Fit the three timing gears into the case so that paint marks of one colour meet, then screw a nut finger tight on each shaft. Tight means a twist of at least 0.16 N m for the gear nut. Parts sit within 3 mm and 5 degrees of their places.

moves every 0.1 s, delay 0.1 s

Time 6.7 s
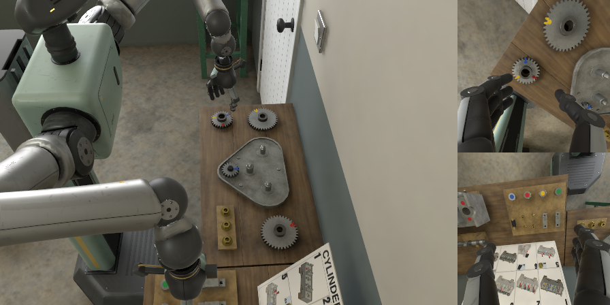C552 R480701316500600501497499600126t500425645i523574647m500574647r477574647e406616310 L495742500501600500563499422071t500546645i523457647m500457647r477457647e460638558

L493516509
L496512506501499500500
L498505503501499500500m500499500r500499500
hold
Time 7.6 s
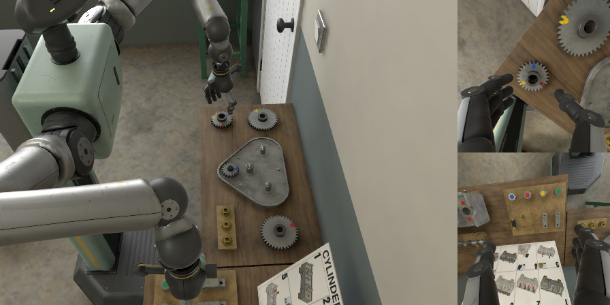C552 R480701315500600500497500600126t500425645i523574647m500574647r477574647e406616310 L493750503500600500565500424066t500543645i523459647m500459647r477459647e461644560

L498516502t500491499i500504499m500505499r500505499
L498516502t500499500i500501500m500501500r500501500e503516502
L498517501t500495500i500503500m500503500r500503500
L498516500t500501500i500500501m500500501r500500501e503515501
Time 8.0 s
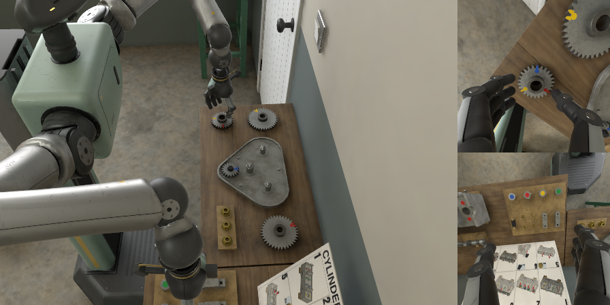C552 R480702315500600501497499600126t500425645i523574647m500574647r477574647e406616310 L492757503500600500565500424059t500539645i523462646m500462646r477462646e462651561

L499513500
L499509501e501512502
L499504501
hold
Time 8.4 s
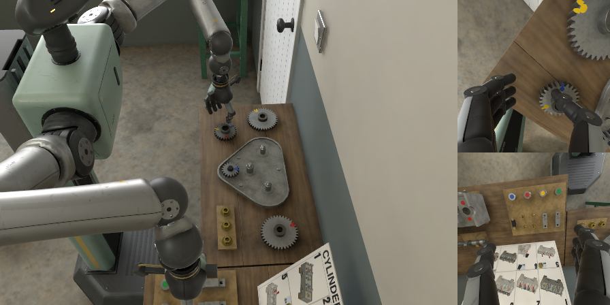C552 R480701315500600500497500600126t500425645i523574647m500574647r477574647e406616310 L492763504500600500565500424060t500539645i523462647m500462647r477462647e463656561

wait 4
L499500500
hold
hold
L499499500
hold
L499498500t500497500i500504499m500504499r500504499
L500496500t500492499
